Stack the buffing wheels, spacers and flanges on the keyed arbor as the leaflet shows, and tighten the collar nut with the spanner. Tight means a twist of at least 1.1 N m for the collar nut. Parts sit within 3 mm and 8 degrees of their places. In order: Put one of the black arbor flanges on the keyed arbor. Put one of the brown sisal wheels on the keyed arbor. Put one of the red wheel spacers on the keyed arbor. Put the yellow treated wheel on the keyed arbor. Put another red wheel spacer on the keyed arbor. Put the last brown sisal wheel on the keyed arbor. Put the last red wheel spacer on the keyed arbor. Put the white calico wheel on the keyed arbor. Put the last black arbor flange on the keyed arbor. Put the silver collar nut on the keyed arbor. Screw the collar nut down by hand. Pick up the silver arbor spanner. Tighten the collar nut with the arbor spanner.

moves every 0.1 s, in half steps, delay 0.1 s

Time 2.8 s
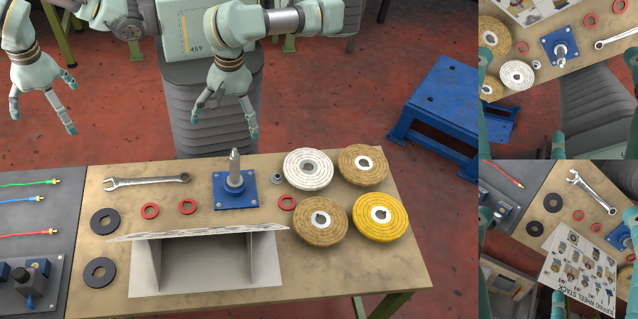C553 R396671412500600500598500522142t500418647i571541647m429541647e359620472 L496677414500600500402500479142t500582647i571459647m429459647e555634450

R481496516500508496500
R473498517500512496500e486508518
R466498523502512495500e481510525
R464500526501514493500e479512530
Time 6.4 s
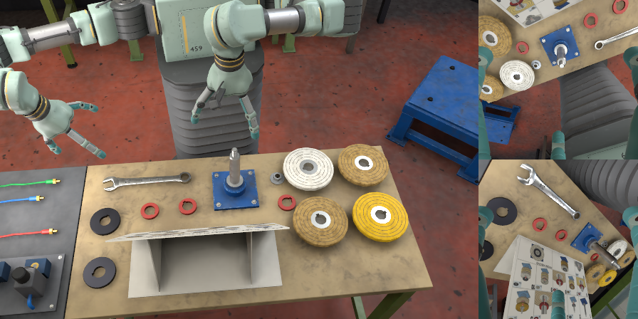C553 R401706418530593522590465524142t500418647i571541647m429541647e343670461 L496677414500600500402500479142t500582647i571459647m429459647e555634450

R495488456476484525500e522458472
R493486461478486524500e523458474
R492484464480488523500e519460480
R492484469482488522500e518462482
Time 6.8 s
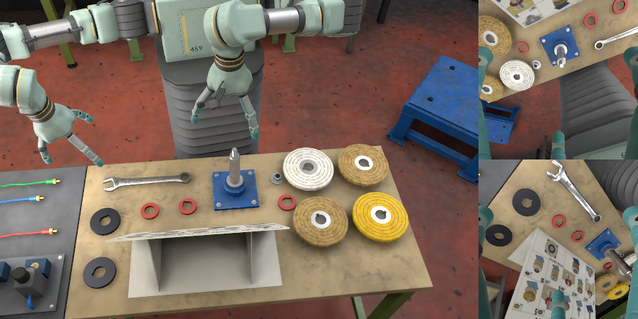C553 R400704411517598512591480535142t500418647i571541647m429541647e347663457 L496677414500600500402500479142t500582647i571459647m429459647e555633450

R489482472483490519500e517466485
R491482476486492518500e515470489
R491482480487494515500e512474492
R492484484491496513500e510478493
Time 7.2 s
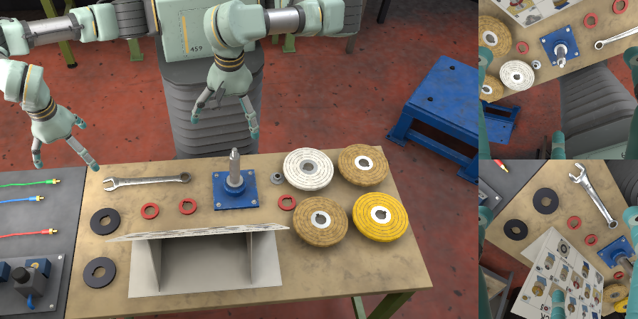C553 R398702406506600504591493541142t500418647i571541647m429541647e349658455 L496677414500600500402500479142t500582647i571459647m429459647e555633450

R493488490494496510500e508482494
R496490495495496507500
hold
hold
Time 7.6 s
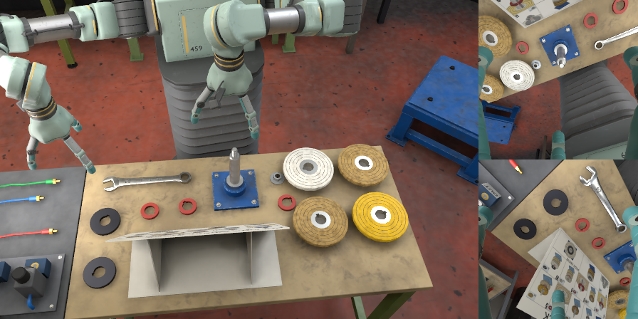C553 R396701403501600500590499544142t500418647i571541647m429541647e350655455 L496677414500600500402500479142t500582647i571459647m429459647e555633450

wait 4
R504494505
hold
hold
hold
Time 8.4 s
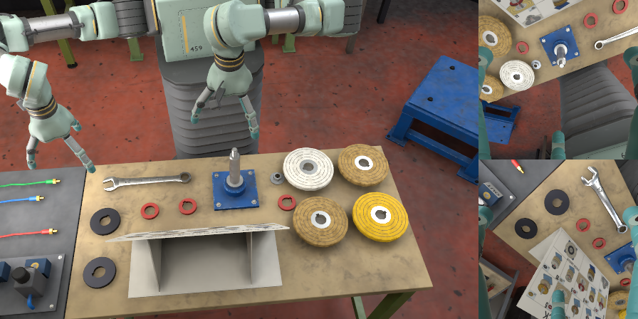C553 R397700403500600500590500544142t500418647i571541647m429541647e350654455 L496677414500600500402500479142t500582647i571459647m429459647e555633450

hold
Lt500501499i501499499m499499499
Lt500508496i507496496m493496496
Lt500518489i516491490m484491490
Lt500524483i521488485m479488485
Lt500519485i518490486m482490486
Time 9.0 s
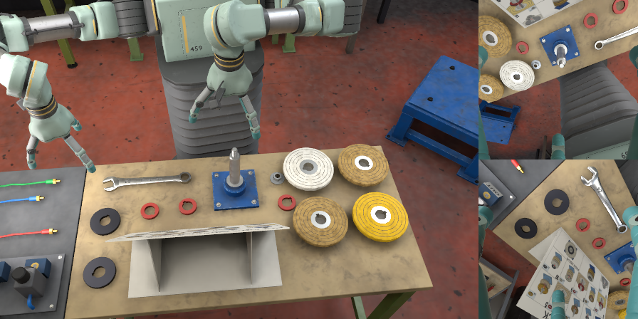C553 R397700403500600500590500544142t500418647i571541647m429541647e350654455 L496677414500600500402500479142t500590642i577455643m423455643e555633450

hold
Li505497495m495497495
hold
hold
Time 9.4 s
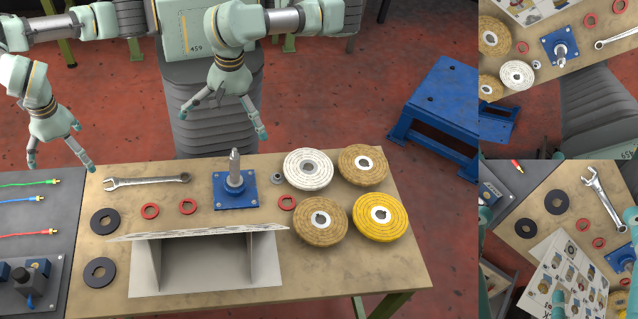C553 R397700403500600500590500544142t500418647i571541647m429541647e350654455 L496677414500600500402500479142t500609627i595445629m405445629e555633450

R501520502t500507500i494496500m506496500 L517514499500486500500
R502548499t500512500i490494500m510494500 L535532494500470500500
R502590495t500511500i490494500m510494500 L563564483500444500500
R502624490t500509499i491495499m509495499 L585588477500424500500
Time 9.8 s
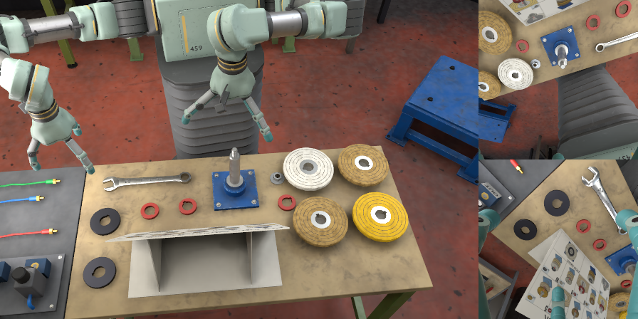C553 R397704403500600500590500544129t500427647i563536647m437536647e350656455 L498679414500600500404500471142t500609627i595445629m405445629e556635450

R501648488t500506500i497498500m503498500 L600606472500410500500
R501658488t500503500i500501500m500501500 L606612472500404500500
R501660488500502500500t500505502i486492501m514492501 L608614471500402500500e575600504
R501662488t500498500i498499500m502499500e512554474 L606614472500402500500e571602510
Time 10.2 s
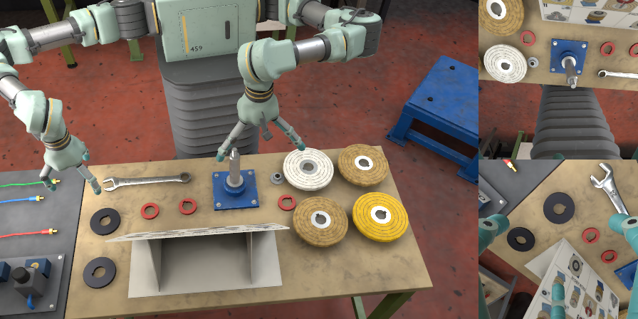C553 R397727401500600500590500544118t500435647i558534647m442534647e349664453 L513696409500600500428500430142t500609627i595445629m404445629e568647449

R501660488t500505501i492495501m508495501e518552472 L606614472500400500500e567602515
R501652488t500499499i506503499m494503499e520550468 L607614469499400498500e560600518
R500624491 L607614469499400498500e552592520
R499592494i505503499m495503499 L608616471499402498500e546594522
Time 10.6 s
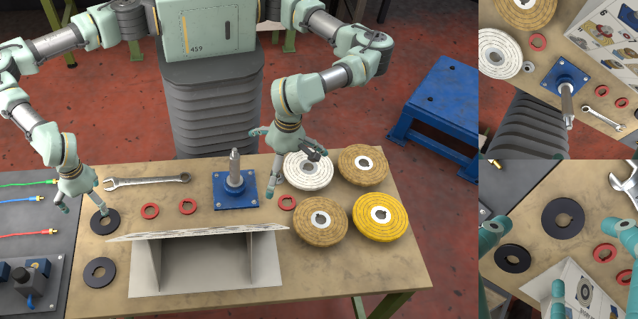C553 R397752399500600501590500543108t500437647i553530647m447530647e351673449 L529714404500600501474500403142t500609627i596445629m404445629e579662452

R499552498 L608616471499402498500
R501524502 L608614471499402498500
L608614471500400500500
L608614471498400501500
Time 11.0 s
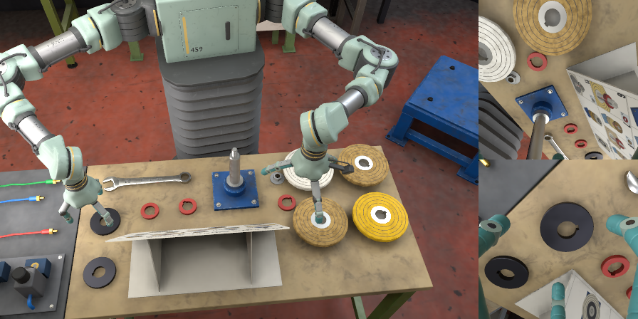C553 R397762398500600501590500543114t500435647i556532647m444532647e353678447 L546732399500600501527501404142t500609627i596445629m405445629e587676456

L606614472498402501500
L601608474499408498500
L583588478499424498500
L562566486499442498500
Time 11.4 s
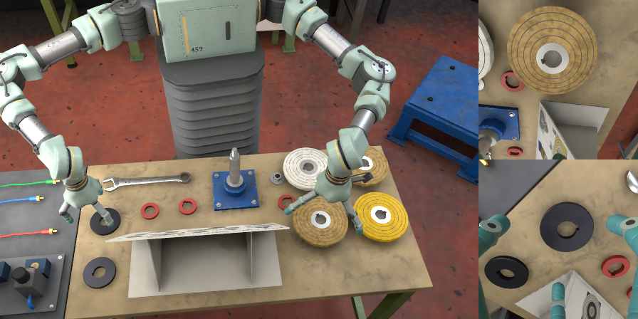C553 R397762398500600500590500543114t500435647i556532647m444532647e352678447 L562750394499600501572501431142t500609627i596445629m405445629e589689459

L536536492
L519518498
hold
L501500502500498500500
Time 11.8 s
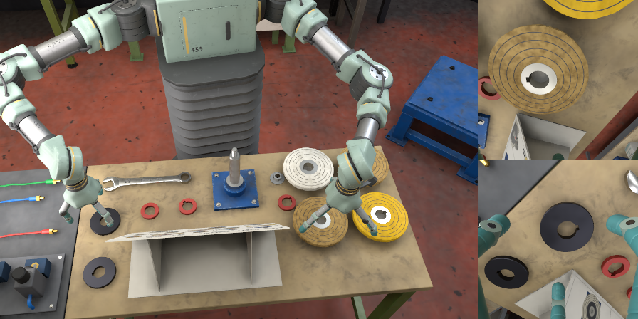C553 R397762398500600500590500543114t500435647i556532647m444532647e352678447 L568757392500600500584500446142t500609627i596445629m405445629e589694460

hold
hold
L502496504
hold
L503494505
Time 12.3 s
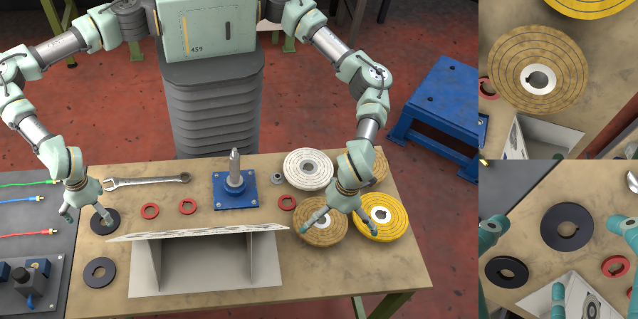C553 R397762398500600500590500543114t500435647i556532647m444532647e352678447 L568757392500600501584500447142t500609627i596445629m405445629e589695460

L503494505
L503494505
hold
hold
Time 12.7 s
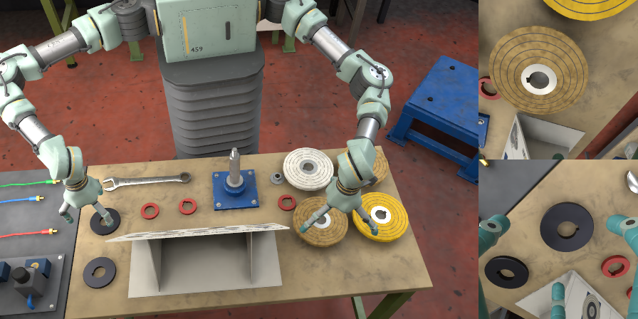C553 R397762398500600500590500543114t500435647i556532647m444532647e352678447 L569756392500600501584500446142t500609627i596445629m405445629e589694460

R501502502
R500530504498504501500
R501562506498510501500
R501582506
R500584504
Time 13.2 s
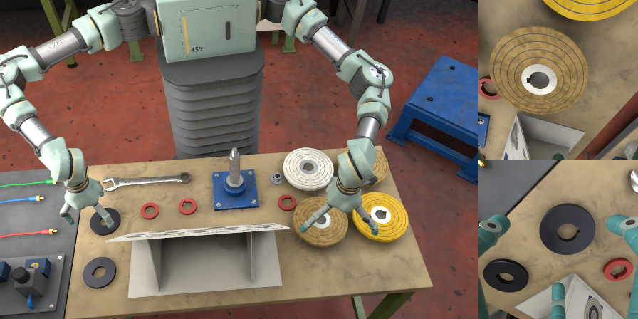C553 R396766398500600500591500542114t500435647i556532647m444532647e353679447 L569756393500600500584500446142t500609627i596445629m405445629e589694460

R501568502
R501548502
R502526504
R502510504
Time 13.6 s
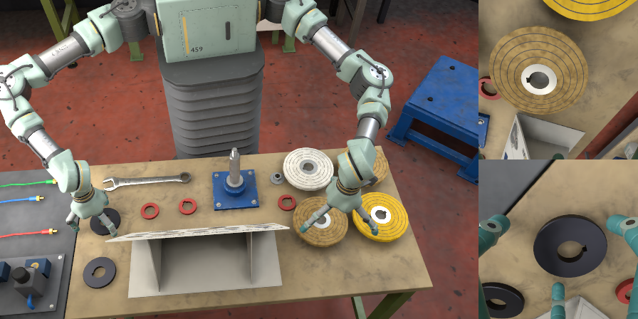C553 R396779398500600500592500539114t500435647i556532647m444532647e355686445 L569756392500600501584500446142t500609627i596445629m405445629e589694460

hold
hold
hold
Rt500510500i493496500m507496500
Rt500513500i490494500m510494500
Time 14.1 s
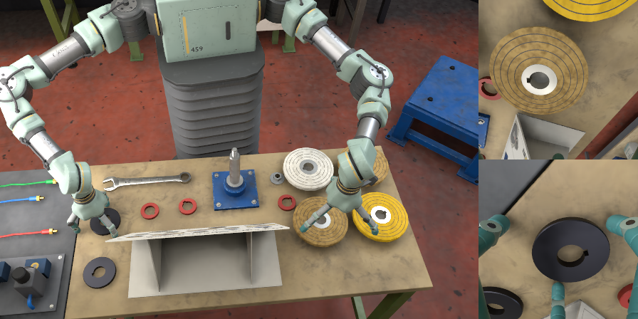C553 R396779398500600500592500539114t500435647i556532647m444532647e355686445 L569756393500600500584500446142t500609627i596445629m405445629e589694460

Ri490494500m510494500
Rt500506500i489494500m511494500
Ri500501500m511494500
Rt500503500m500501500
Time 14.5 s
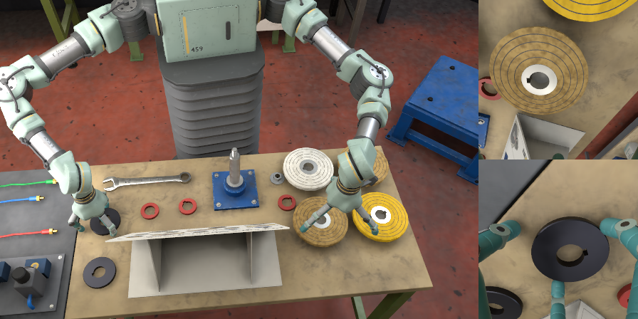C553 R397779398500600500592500539095t500448647i550528646m451528646e355686445 L569756393500600501584500446142t500609627i596445629m405445629e589694460

Rt500505500m500501500
Rt500506500
Rt500511499
Rt500511499
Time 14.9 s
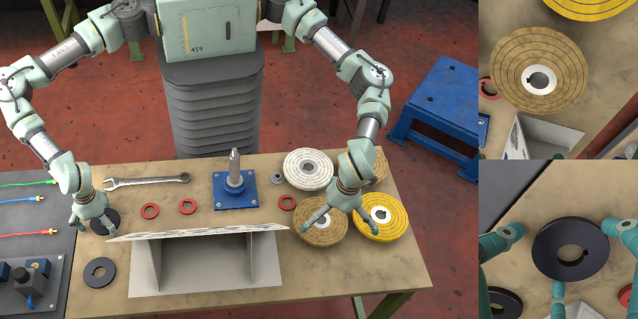C553 R397779398500600500592500539093t500452647i551530646m451528646e355686445 L569756392500600501584500446142t500609627i596445629m405445629e589694460

Rt500508500i499499500m501499500
Rt500506499i485491500m515491500
Rt500514495i471483496m529483495
Rt500521492i461478491m539478490
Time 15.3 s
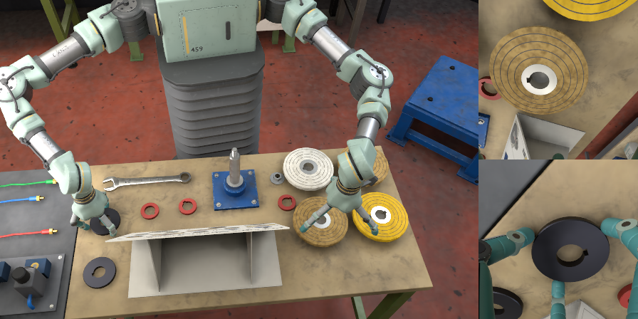C553 R397779398500600500592500539085t500463646i550529646m451528646e355686445 L569756393500600501584500446142t500609627i596445629m405445629e589694460

hold
Rm538481490
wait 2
R499478503i462481491
R504454505e499476498
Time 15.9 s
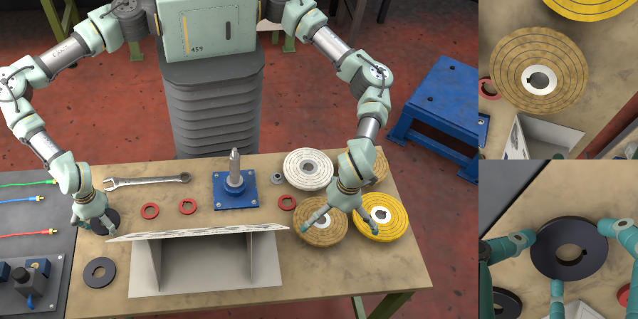C553 R397779398500600500592500540080t500464645i549526646m453525646e355686445 L569756393500600501584500446142t500609627i596445629m405445629e589694460

R534422510500496500500e500462496
R569400520500492500500
R603394531500486500500
R624400536500484500500
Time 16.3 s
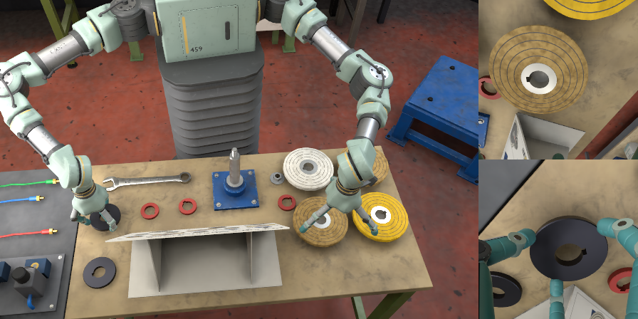C553 R400771399500600500591500541080t500464645i549526646m453525646e355681445 L568756392500600501584500446142t500609627i596445629m405445629e589694460

R634408540500482500500
R634416540500482500500
R637418541500482500500e575460433
R635418542500482500500i462482491m538483490
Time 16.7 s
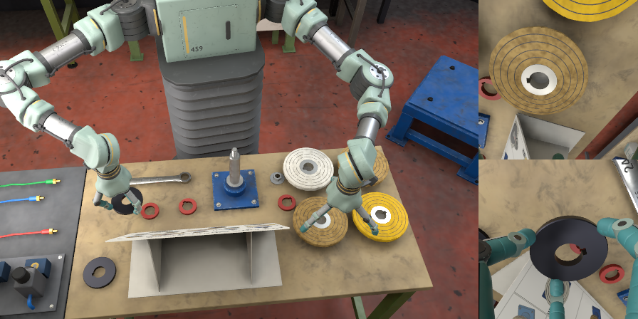C553 R420757405500600499587500549080t500464645i549526646m453525646e361676438 L569756392500600501584501446142t500609627i596445629m405445629e589694460

R637416541500482500500
R638418543500482500500
R638418543500482500500
R637418541502482499500
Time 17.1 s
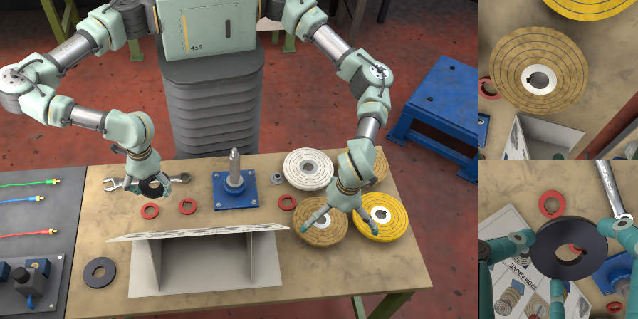C553 R444743411500600499581501558080t500464645i549526646m453525646e379668425 L569756392500600501584500446142t500609627i596445629m405445629e589694460

R637418541502482499500e627452450
R637420541502482499500e631450458
R638422543500482500500
R640424542500482500500
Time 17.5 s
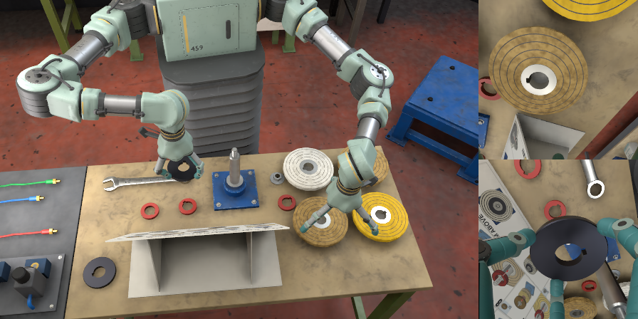C553 R463733417500600500576500565080t500464645i549526646m453525646e394663419 L569756392500600501584500446142t500609627i596445629m405445629e589694460

R641438544500482500500
R637456541499484498500
R615478536501486497500
R585492526499490498500
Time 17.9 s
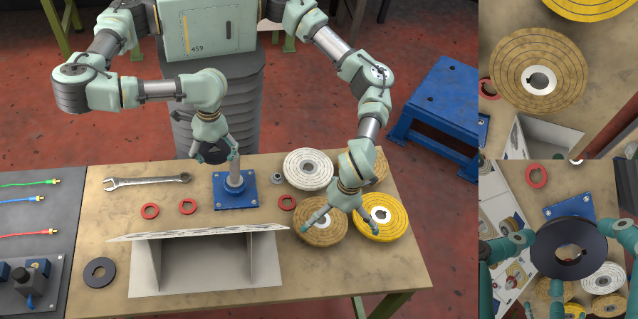C553 R485723423499600500570501572080t500464645i549526646m453525646e416656415 L569756393500600501584501446142t500609627i596445629m405445629e589694460

R548498517
hold
R504496505t500519494i462483491m539484490
hold
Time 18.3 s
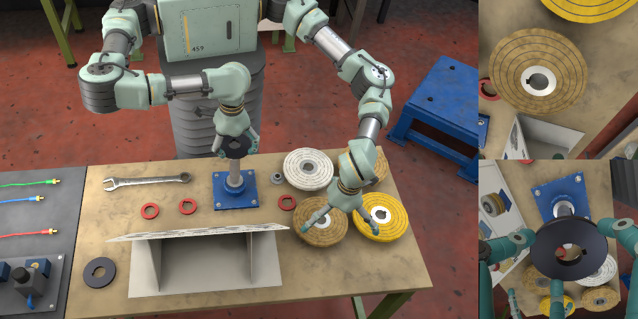C553 R496722426499600499566501575080t500464645i549526646m453525646e427656415 L569756393500600501584501446142t500609627i596445629m405445629e589694460

hold
hold
R497496504502500499500
R497500504t500520493i459482489m541482488
R495518503t500522492i458481488m542482487
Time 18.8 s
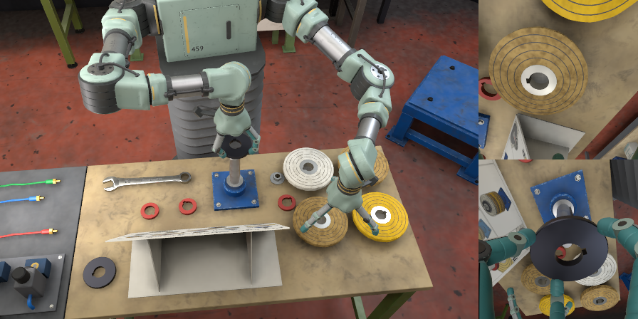C553 R496723426500600499566501575080t500464645i549526646m453525646e428656415 L569756393500600500584501446142t500609627i596445629m405445629e589694460

R494538501503498496500i457481488
R494554501
R496556502
R497550504
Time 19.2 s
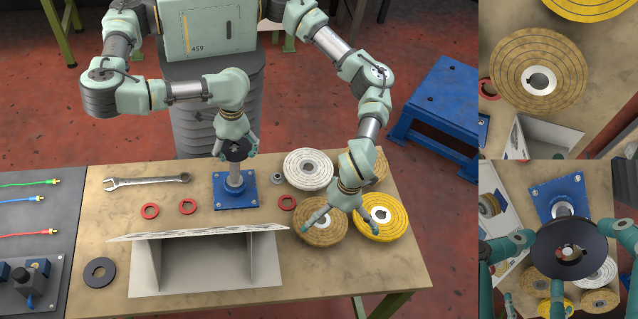C553 R496728426501600501566499575080t500464645i549526646m453525646e427660414 L569756393500600500584501446142t500609627i596445629m405445629e589694460

R497544504500500500500
R496542502
R496542502
R496532502
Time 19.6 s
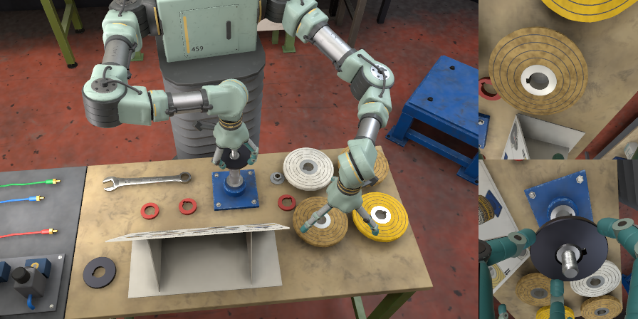C553 R496737426501600501566499575080t500464645i549526646m453525646e427667413 L569756393500600501584501446142t500609627i596445629m405445629e589694460

hold
hold
hold
hold
